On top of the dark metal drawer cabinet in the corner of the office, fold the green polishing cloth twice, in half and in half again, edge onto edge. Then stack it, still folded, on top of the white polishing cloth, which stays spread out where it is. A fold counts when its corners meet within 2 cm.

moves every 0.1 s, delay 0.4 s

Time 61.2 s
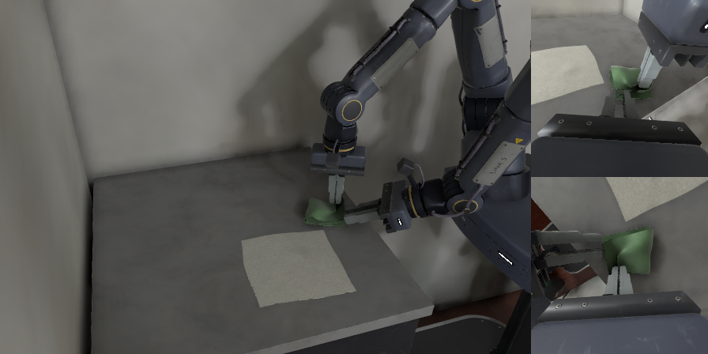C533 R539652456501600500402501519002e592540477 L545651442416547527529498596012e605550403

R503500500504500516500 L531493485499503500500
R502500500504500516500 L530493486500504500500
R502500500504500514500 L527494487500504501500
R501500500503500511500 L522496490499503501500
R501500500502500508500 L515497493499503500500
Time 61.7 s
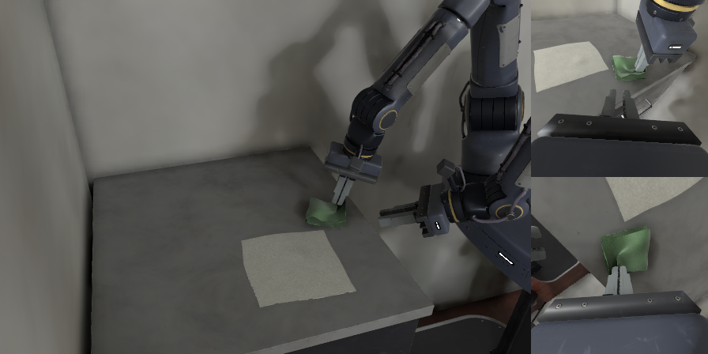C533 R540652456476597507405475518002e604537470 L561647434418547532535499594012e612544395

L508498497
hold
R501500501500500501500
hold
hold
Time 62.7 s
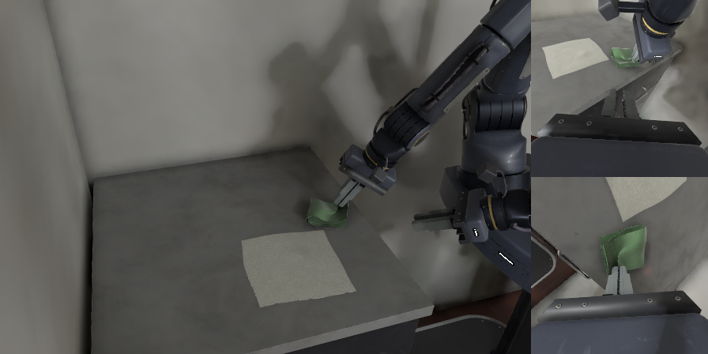C533 R541653456453587512414452516002e617540455 L574645428420548537542500591012e618541387

R497496501
R499494501
R502493500500500499500
R505490499498500493500
R505487498496500487531
R501486497495500484500
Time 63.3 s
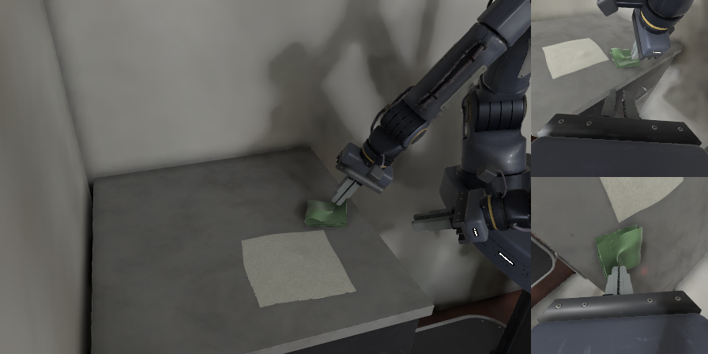C533 R539651456453588512414452516004e616539456 L574645428420548537542500591012e618541387

R496488495496500484500
R491490493496500483500e472504517
R489493493495500483500
R491495494495500483500
R494496497496500485500
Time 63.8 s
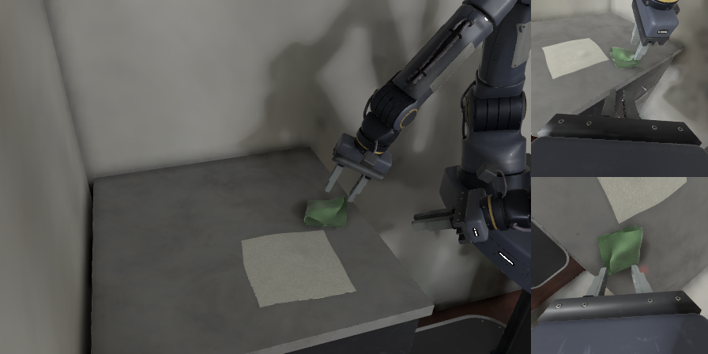C533 R540646455468594508407467518050e611535469 L574645428420548537542500591012e618541387

R497497498497500491500
hold
hold
R501499500500500500500
hold
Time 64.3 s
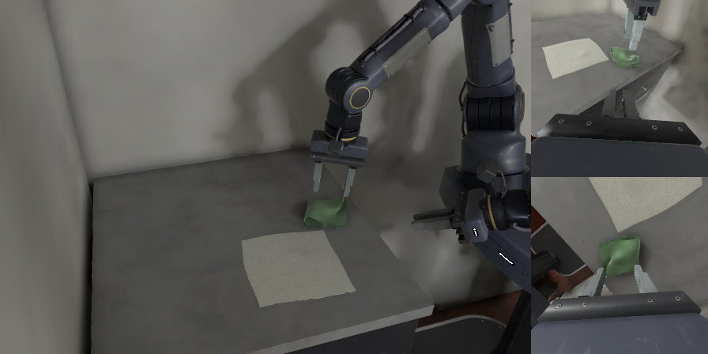C533 R535643452497600501402497519053e596539476 L574645428420548537542500591012e618541387

hold
R500502498500496501537
R498505494500493503500
R496508491500491504500
R495509488500491504500
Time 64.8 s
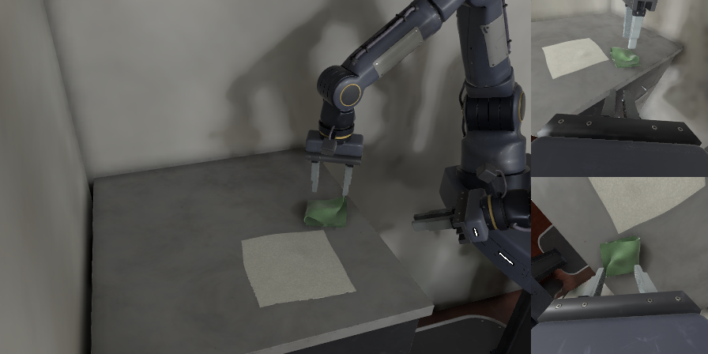C533 R535642452500600500402500519053e595539476 L574645428420548537542500591012e618541387

R495510488501492503500
R495512490501492503500
R497514493500493503500
R499515496500494502500
R500513498
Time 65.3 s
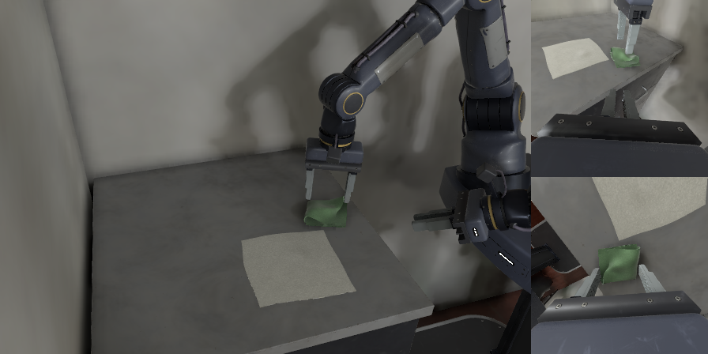C533 R533645448496600500400496508077e593540474 L574645428420548537542500591012e618541387

R501511499
R501508500
R501505501499500501492
R503502501
R505501501500500500482
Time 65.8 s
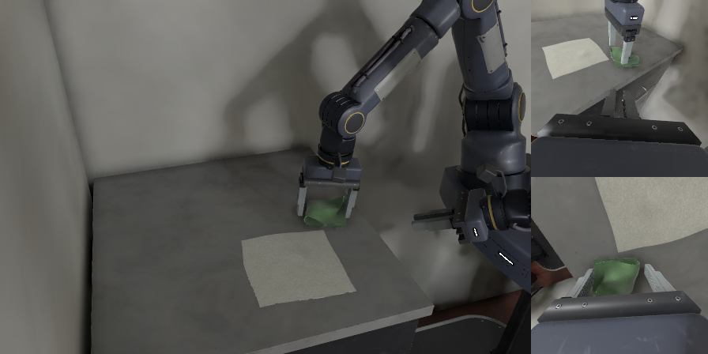C533 R531653445492600500400492496090e590544470 L574645428420548537542500591012e618541387

R506501501
R506501500500500500490
R507501500500500501490
R507500501500500501490
R507501501500500500490
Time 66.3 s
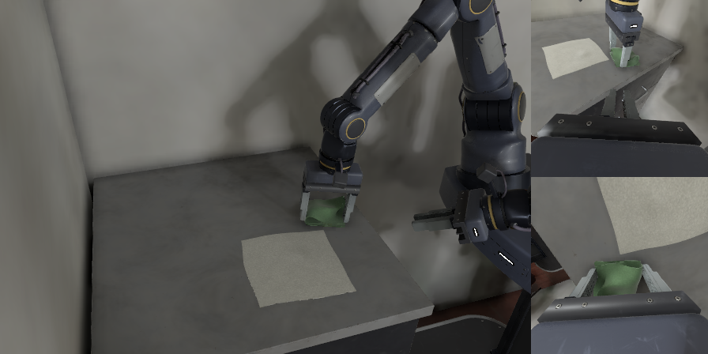C533 R532655445492600500400492496075e589544470 L574645428420548537542500591012e618541387

R506501501
R504501500500500498500
R503501500500500496500
hold
hold
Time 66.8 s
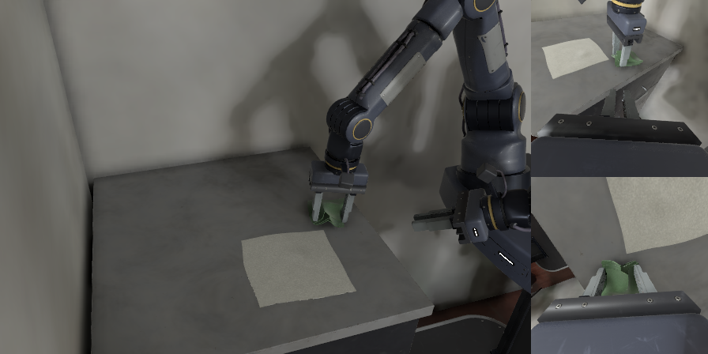C533 R535656445492600500400492496052e591543470 L574645428420548537542500591012e618541387

hold
R500501501500500499504
R499502501501501497510
R498502500
R498501500500500499515
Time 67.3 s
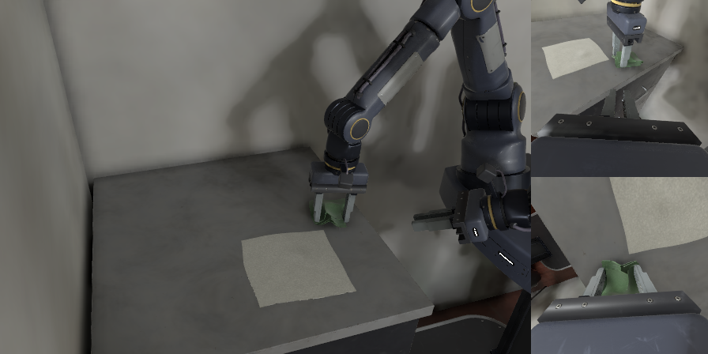C533 R536656445495600500400495496052e590544471 L574645428420548537542500591012e618541387

R498501501
R498501501500500499503
R498501500
hold
hold
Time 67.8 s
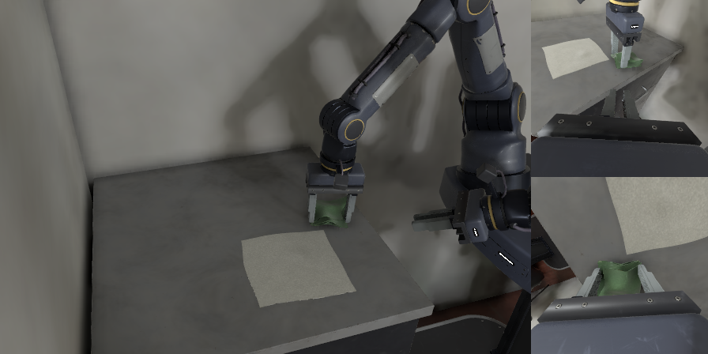C533 R535656445497600500400498497067e588545470 L574645428420548537542500591012e618541387

R500500501
R500496501
R500491501
R501485500500501501500
R502481501500502502490e512492501
R505480503500504502483
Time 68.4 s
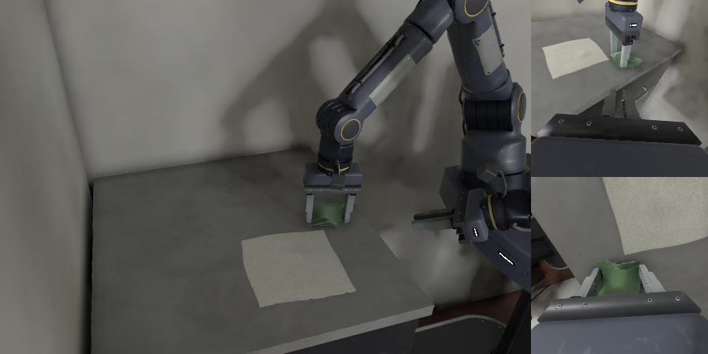C533 R534656445499600500400499497070e587545470 L574645428420548537542500591012e618541387

R507481505500505503500
R511485508500505503500
R513490510500505503500
R512493510500505503500
R510495507500505503500
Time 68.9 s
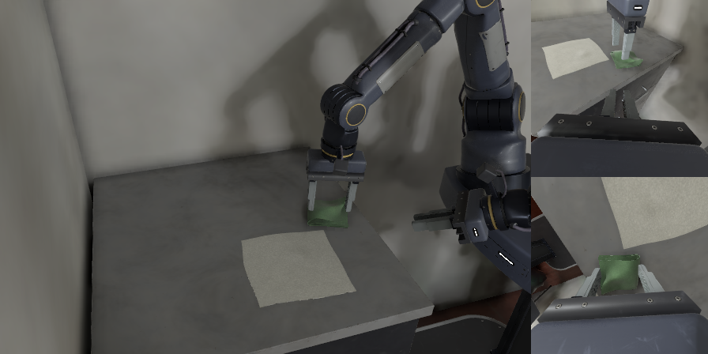C533 R535648445496600500400496501060e592542472 L574645428420548537542500591012e618541387

R506497504
hold
hold
R501500500
R501500500500501500496
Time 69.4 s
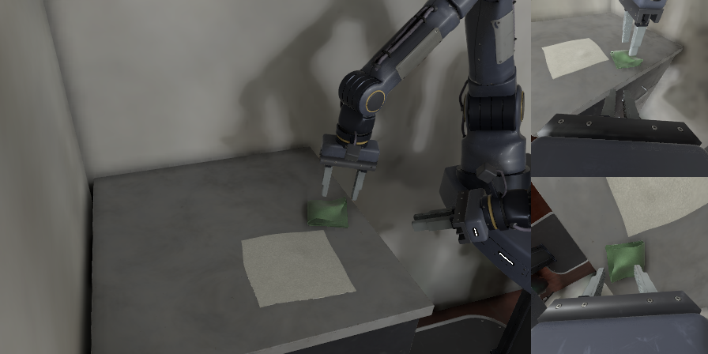C533 R540644450491600501401491510053e600537476 L574645428420548537542500591012e618541387

R498501500500507499500
R494503500500513498500
R490507499499516497500
R489509499499516497500
R489511500499516497500
R490512500499516497500
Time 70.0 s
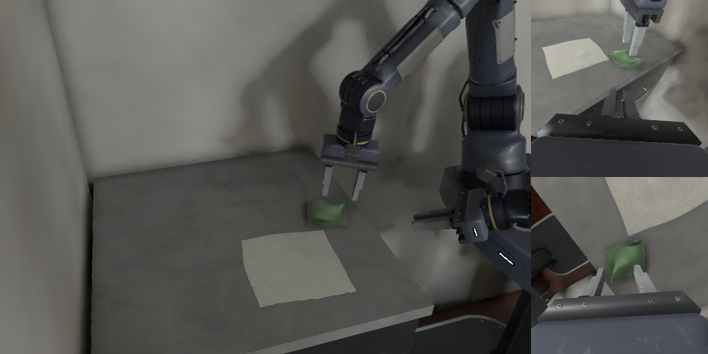C533 R540644450491600501401491514049e600537476 L574645428420548537542500591012e618541387

R494514500499516497500
R497514500499515498500
R499513500499509499500
R501510500
R502508500500500500500
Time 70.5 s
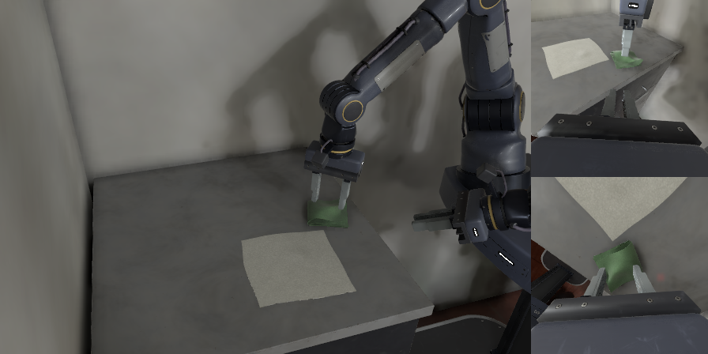C533 R534649449498600501409497542049e593542470 L574645428420548537542500591012e618541387

R501505500
hold
R501502500500500500506
R502502500
R503501499500500500512
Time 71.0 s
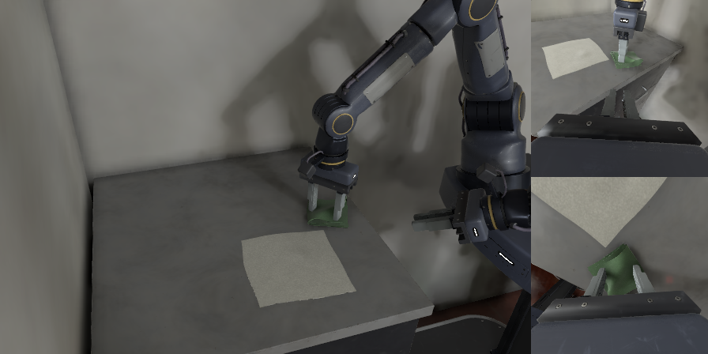C533 R533655449500600501416500554049e589545467 L574645428420548537542500591012e618541387

R504501499
R504501499500500500506
R504501498
R504501498
hold
R503500500
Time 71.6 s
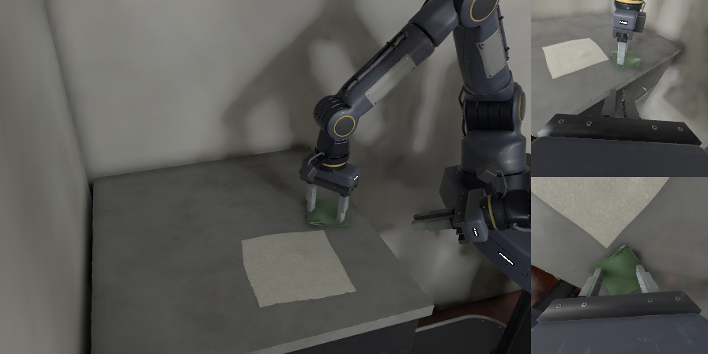C533 R533656449500600501416499555060e590545466 L574645428420548537542500591012e618541387

R502497500e502500498
R502493500e503498499
R501487500500494501500e505495503
R501483501500489502490
R504482501501485503487
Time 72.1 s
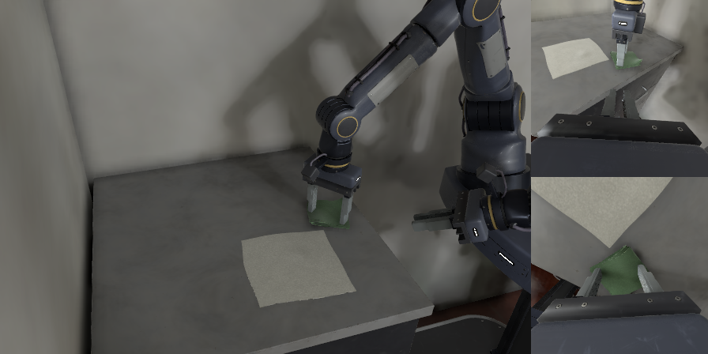C533 R534656448499600501416499555066e590545466 L574645428420548537542500591012e618541387

R506483501501482503500
R510486502501481503500
R512488504501482504500
R513491504502482504500
R510495503502483503500
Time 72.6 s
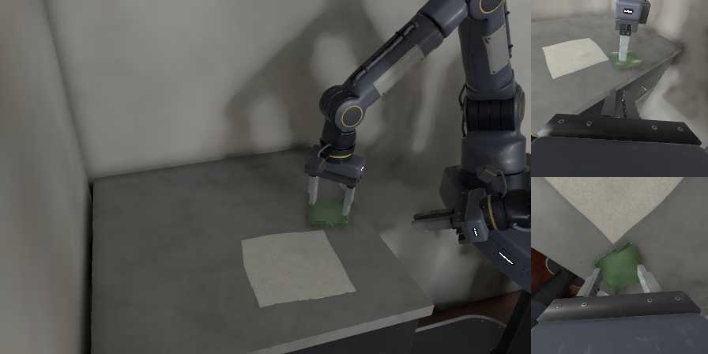C533 R535649448497600501410497543058e594542469 L574645428420548537542500591012e618541387

R506498501501489502500
hold
R501499500
hold
R501501500
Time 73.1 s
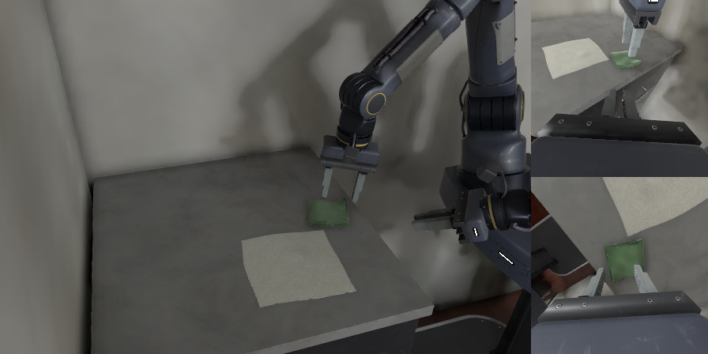C533 R540644449490600502401490511053e600537476 L574645428420548537542500591012e618541387

R502510501500499500500
R503520502499498500500
R503524501499498500500
R502523501499498500500
R502517500
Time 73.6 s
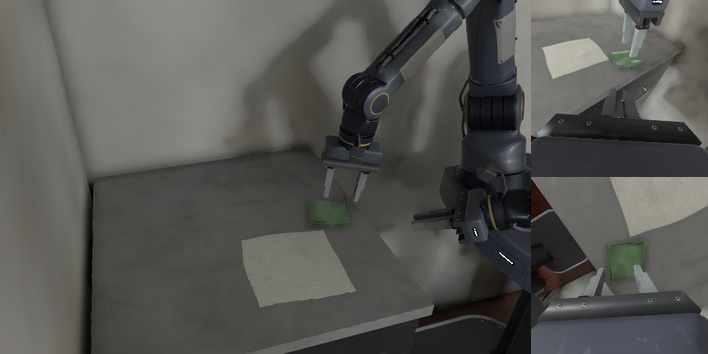C533 R540645449490599502401489507053e601536476 L574645428420548537542500591012e617541387

R501512501
R501505500500500500500
hold
hold
hold
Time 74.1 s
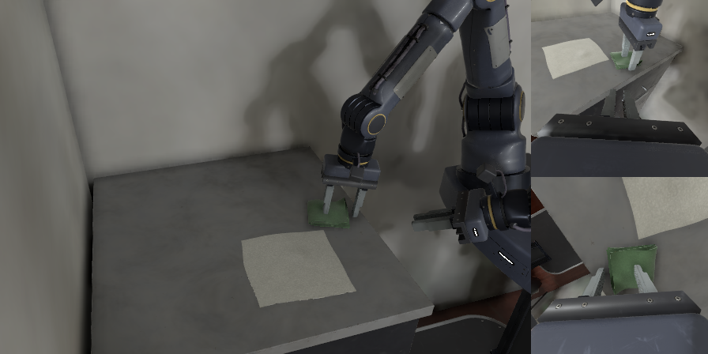C533 R541656450490599500401490504053e595540473 L574645428420548537542500591012e617541387

R501502501
R501502501500500500495
R499503501
R498502501500500501490
R495502501500500503500
R497502501500500503492
R495502501500500504490
R496501501500500504492
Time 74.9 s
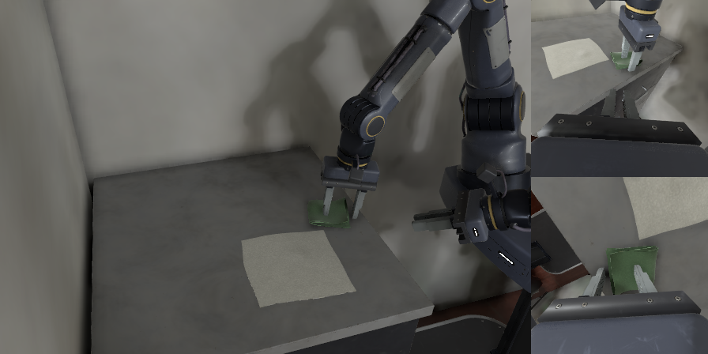C533 R542656450491600500400491504049e594540473 L574645428420548537542500591012e617541387

R494501501500500505500
R495501501501500505490
R494502501501500506490
R496501501500500505490
R494501501500500503490
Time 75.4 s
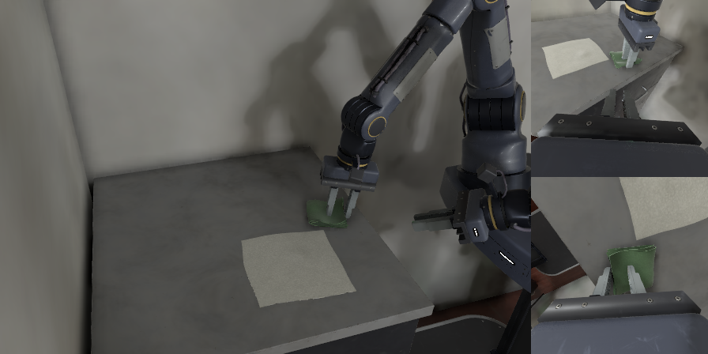C533 R540656450487599500401487504029e595540472 L574645428420548537542500591012e617541387

R493501501500500502490
R495501501500500501490
R500501501500500501493
R501501500500500500493
R501501500500500500493
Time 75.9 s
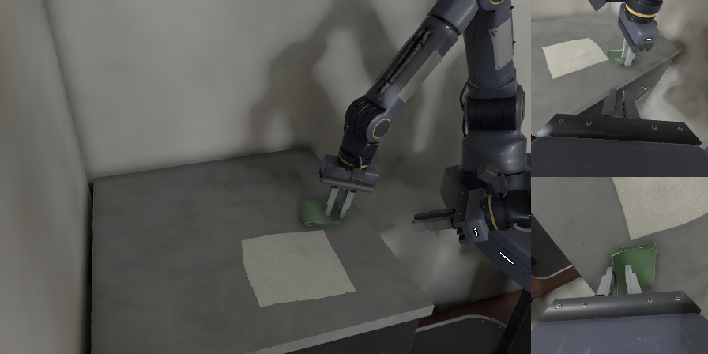C533 R538656450481598501402481504019e596540471 L574645428420548537542500591012e617541387

R501501501500500500493
R501502501500500500494
R501502501500500500494
R501502500500500499494
hold
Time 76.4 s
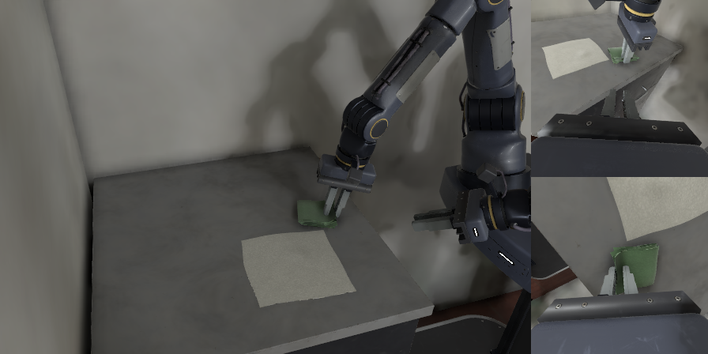C533 R536656450479598500402479504012e596540471 L574645428420548537542500591012e617541387

hold
R502504501
hold
hold
hold
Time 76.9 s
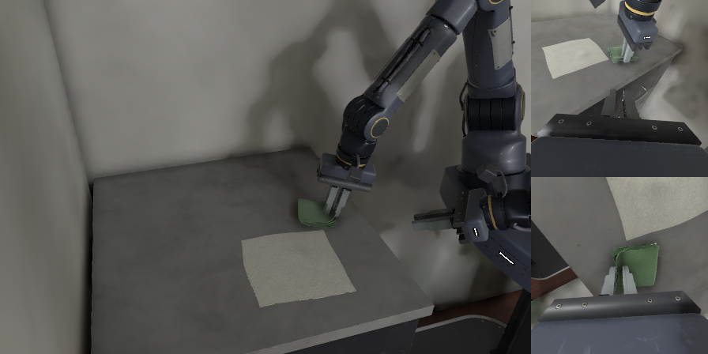C533 R536656450479598500402479504010e596540471 L574645428420548537542500591012e617541387

R501499501501500500510
R501499501501500499516
R501498500501500497500
R499495500501500495527
R497490500500500494500
R495490501499500493512
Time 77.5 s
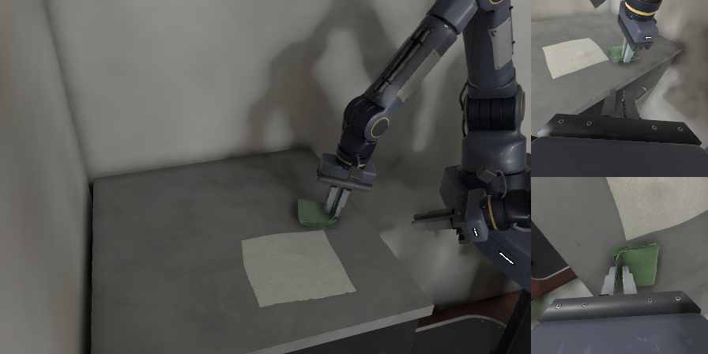C533 R536655450479598500402479504009e597540471 L574645428420548537542500591012e617541387

R495492501499500493500
R495494501500500494500
hold
hold
hold
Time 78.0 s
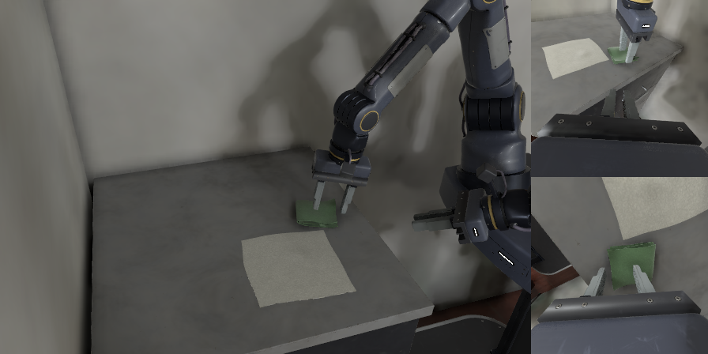C533 R535652450487599501401487504053e594540473 L574645428420548537542500591012e618541387

R501504499
R500509498
R500512498499499500500
R501511499
R502508500
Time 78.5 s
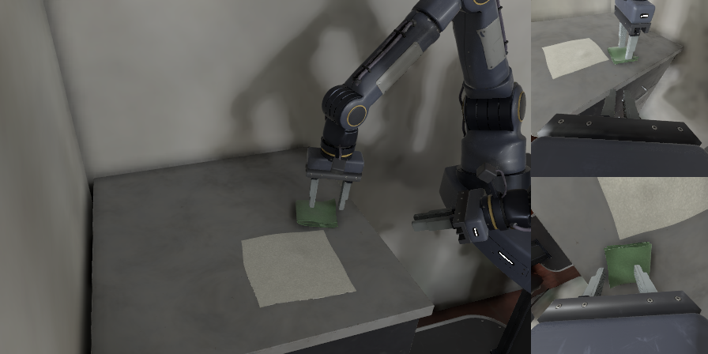C533 R533651450493600501400493504053e592541474 L574645428420548537542500591012e618541387

R501505500
R501503500
hold
hold
hold
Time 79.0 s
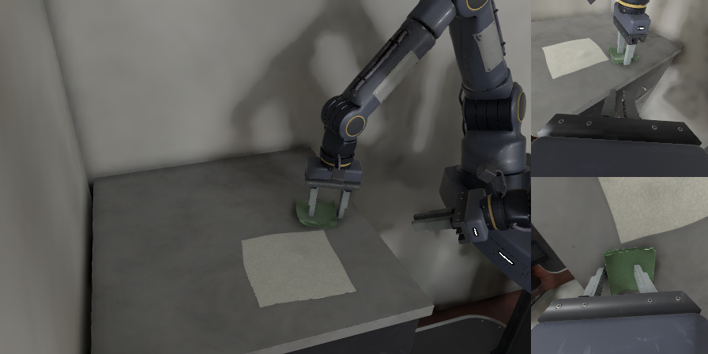C533 R533656449493600500400493503053e589543473 L574645428420548537542500591012e618541387

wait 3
R500503500500500500495
R499503500
R498503500500500500490
R497503500500500501500
R497502501500500501488
R497502501500500501500
R497502501500500502490
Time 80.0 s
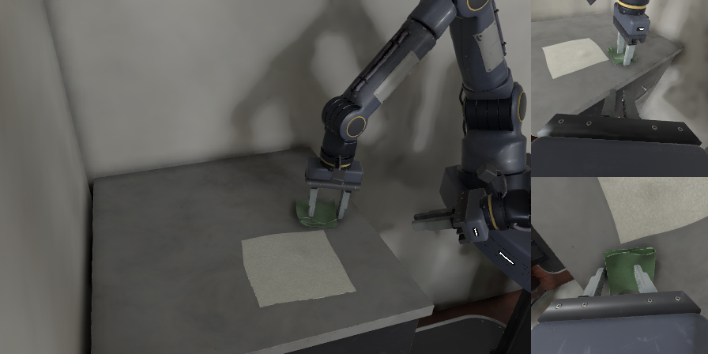C533 R533656449492600500400492503053e589543473 L574645428420548537542500591012e617541387

R496502501500500502490
R497502501501500502492
R496503501501500503500
R497503501500500504490
R496502501500500505490
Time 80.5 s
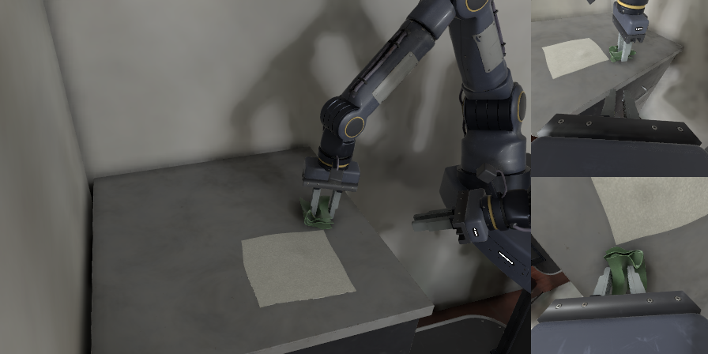C533 R531656449489599500401489503028e589544472 L574645428420548537542500591012e617541387

R497503502501500504493
R499503502501500502494
R501502502
hold
R501503501
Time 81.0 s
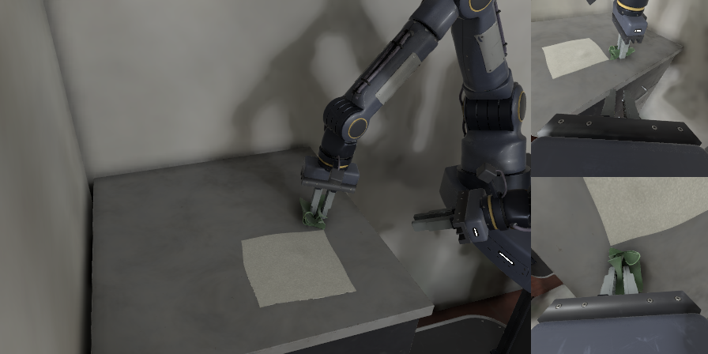C533 R528656449482598500402482503009e590543471 L574645428420548537542500591012e617541387

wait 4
R501498501500500500500
R501495501
R501491501
R502486501
R502484500
R502486500
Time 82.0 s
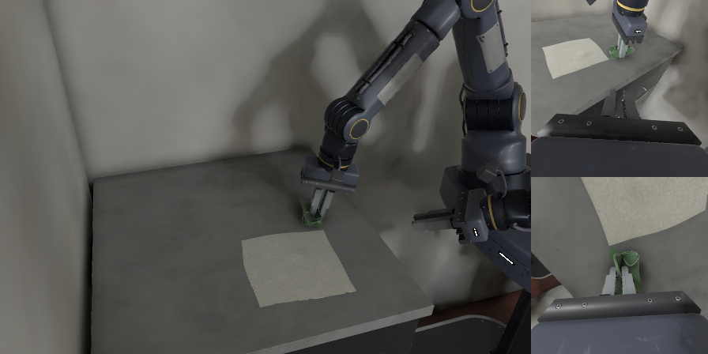C533 R528656449481598500402481503008e590543471 L574645428420548537542500591012e617541387

R501491501
R501496501
hold
hold
R500494496500499498500
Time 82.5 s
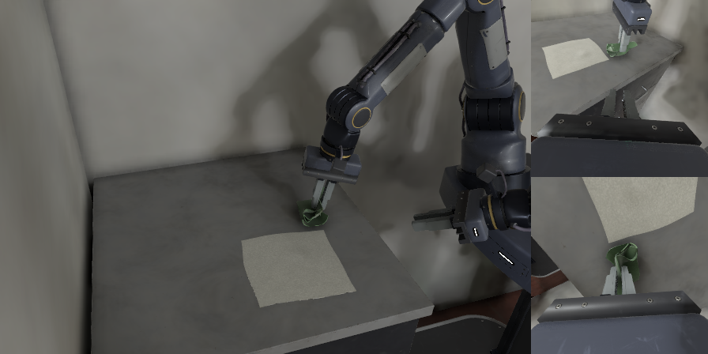C533 R529650449481598500402481503007e593540474 L574645428420548537542500591012e618541387

R499489491501497497500
R496484484501496497500
R495482477500496496500
R493486469500496496500
R492493465500496496500
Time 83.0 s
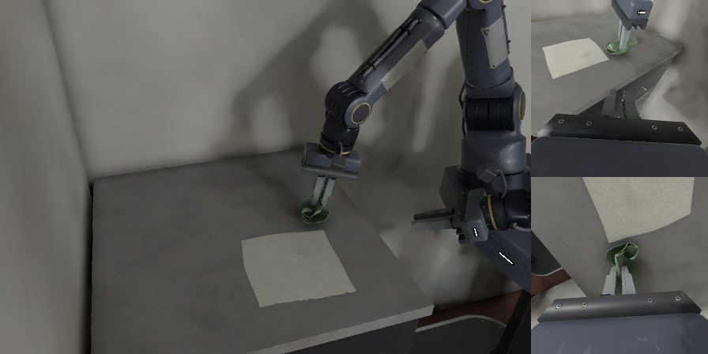C533 R528648448483599500401483502007e594540474 L574645428420548537542500591012e618541387

R491498464500496497500
R491499464500495497500
R491501462500495497500
R491502463500496496500
R492506469500496496500
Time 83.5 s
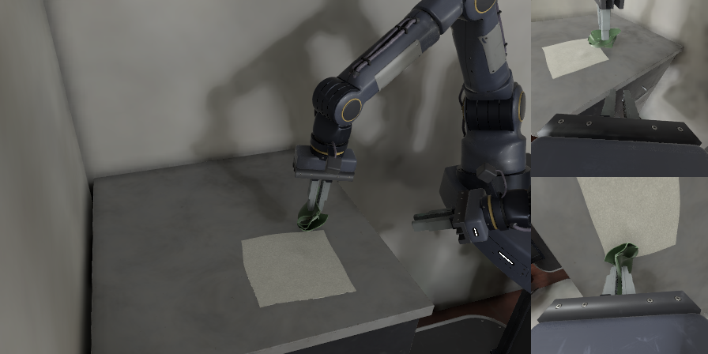C533 R525642434490599500401490494007e590544469 L574645428420548537542500591012e618541387

R494509476500496497500
R496509482500496497500
R498507488500496497500
R499504494
hold
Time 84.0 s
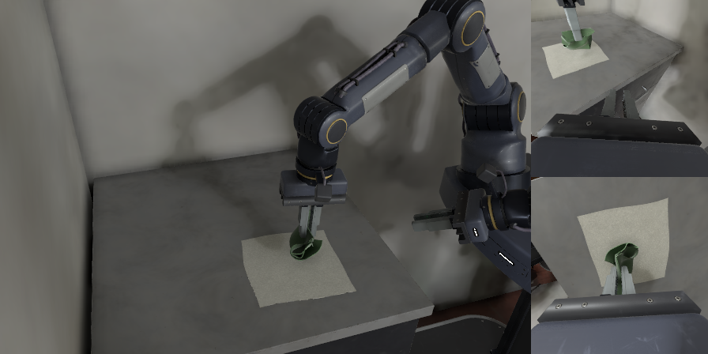C533 R520643416497600500401497486007e582555458 L574645428420548537542500591012e618541387

hold
hold
R502502501
R503506501e501502496
R504508501
R505508501
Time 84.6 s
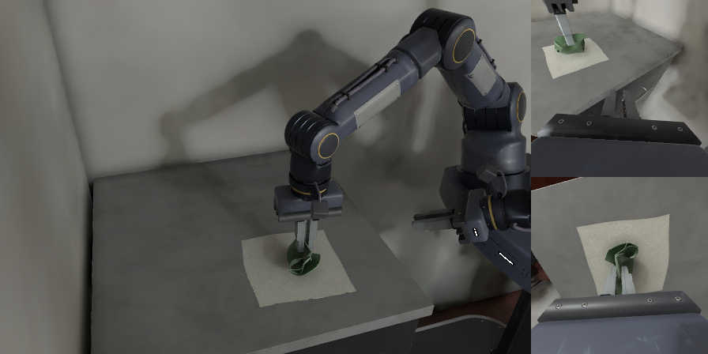C533 R519646411500600500402500482007e579561455 L574645428420548537542500591012e618541387

R506507501
R506506501
R505504501
R503502502500499500513
hold
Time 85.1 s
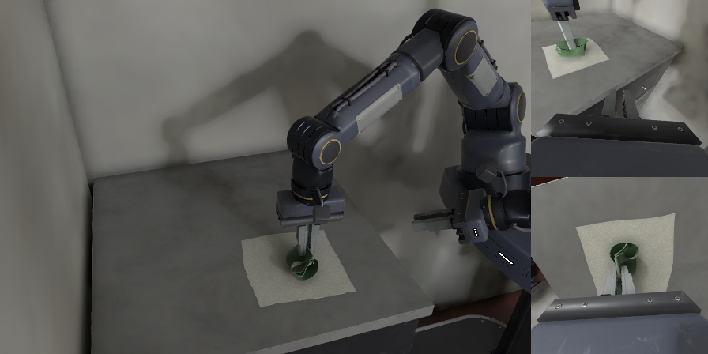C533 R520649411500600500402500482007e579561454 L574645428420548537542500591012e618541387

R502500501500500500531
R503500501
R503500501500500500540
R503499501500500500540
R503499501500500500540
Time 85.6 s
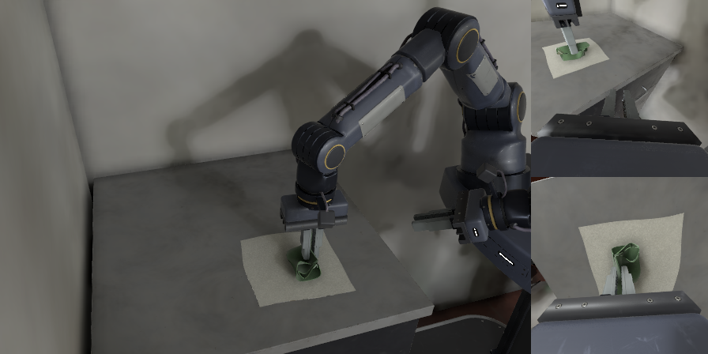C533 R522651412500600500402500481007e580561454 L574645428420548537542500591012e618541387

R503499501500500500535
R502498501
R501495500
R501491500
R498486500
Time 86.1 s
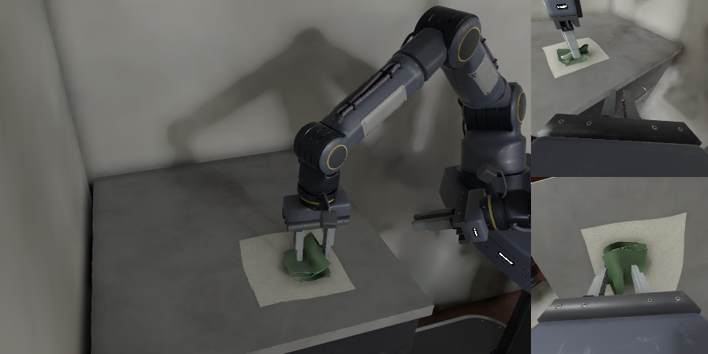C533 R523652412500600501402500481047e580560454 L574645428420548537542500591012e618541387

R495483500
R493484499
R493487499
R496493500
hold
